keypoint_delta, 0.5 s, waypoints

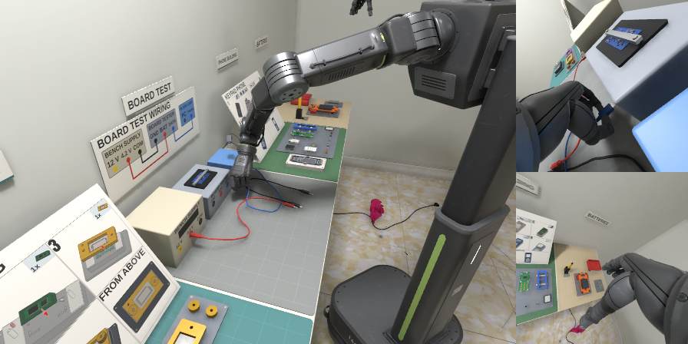R 407 77 1333, 0 100 0, -46 0 89, 81, tips 13 -10 103, 18 89 104, 3 89 105, -11 90 102, -24 88 86. L -68 560 818, 0 100 0, 32 0 95, 3, tips 17 -28 91, 15 -48 92, 5 -38 53, -9 -36 47, -18 -35 43. Base. Camera 596, 0 52 85, 100 1 0

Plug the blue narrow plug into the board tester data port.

R500500500500500500500500500 L502500500498500496501500504t500494497i501506497m500500500r500500500l500500500 B500500500
